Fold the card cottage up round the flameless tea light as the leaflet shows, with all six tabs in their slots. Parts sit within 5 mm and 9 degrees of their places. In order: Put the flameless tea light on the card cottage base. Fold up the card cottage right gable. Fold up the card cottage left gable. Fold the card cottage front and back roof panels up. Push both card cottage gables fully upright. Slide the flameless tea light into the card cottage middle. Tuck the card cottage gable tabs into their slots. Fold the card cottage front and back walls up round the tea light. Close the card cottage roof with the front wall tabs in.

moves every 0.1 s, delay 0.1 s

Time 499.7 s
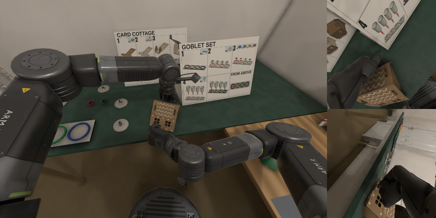C550 R492609309506551586400505505000t521544580i517547624m506543574r490540566l478539559e588583283 L503606333492588453487453413000t553400582i521398625m504399626r488398622l461378587e431538303 E503540

R500501506
R501504506
R502505506
R503505507
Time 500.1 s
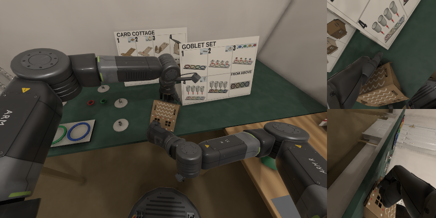C551 R492610312508550586400504507000t521544580i517547624m506543574r490540566l478539559e588583283 L503606333492588453487453413000t553400582i521398625m504399626r488398622l461378587e431537303 E503540

R503505507
R502504506
R502503504i500502501
R501502503 Lm500501499r500501500
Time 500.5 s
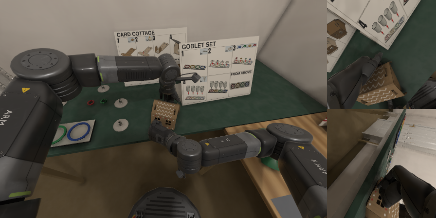C551 R493612315508550586400504506000t521544580i517547624m506543574r490540566l478539559e590583282 L503606333492588453487453413000t553400582i521398625m504398626r488398622l461378587e431537303 E503540

R501501502 Lr500502500
hold
Lm500502500r500503500
Lm500503500r500503501
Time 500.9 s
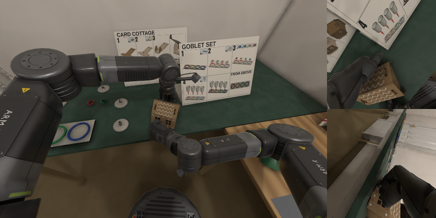C551 R493612316508550586400504506000t521544580i517548625m506543574r490540566l478539559e590583282 L503606333492588453487453413000t553400582i521398625m504398625r488398621l460378587e431537303 E503540

Lm500503501r500503501
R500499501i499500500 Lm500503502r500503502
R500500502 Lm500503502r500504502
R500500503
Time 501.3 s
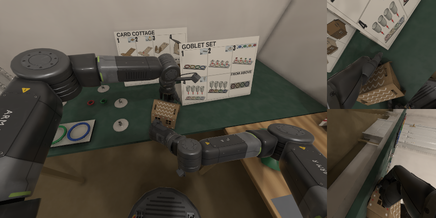C551 R493612316508551586400504506000t521544580i517548625m506543574r490540566l478539559e590583282 L503606333492588453487453413000t553400582i521398625m504399626r488398622l460378587e431537303 E503540

R501499503 Lr500504500
R501499503 Lm500502500r499501499
R501499504 Lm500501499r499499499
R501499504 Lm500499499r499500499
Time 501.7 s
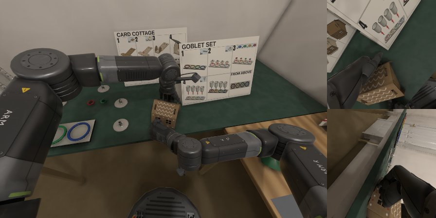C551 R494613316508551586400504506000t521544580i517548625m506543574r490540566l478539559e590583282 L503605333492588454487453413000t553400582i521398625m504398626r487398621l461378587e431537303 E503540

R501499504 Lm500500499
Lm500502499r500504501
R501499503 Lm500505500r501507502
Li500496499m500508501r501506502
